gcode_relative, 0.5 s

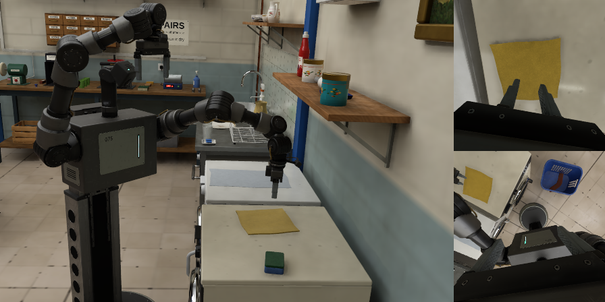R 317 9 612, 0 0 -100, 0 -100 0, 110. L 597 414 136, -5 3 -100, 59 -81 -5, 39. Camera 1528 -956 806, -63 72 -29, 74 67 4

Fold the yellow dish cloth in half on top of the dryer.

T2 G91 G1 X13.1 Y-14.3 Z16.6 A1.5 B-0.6 C14.7 S34.3
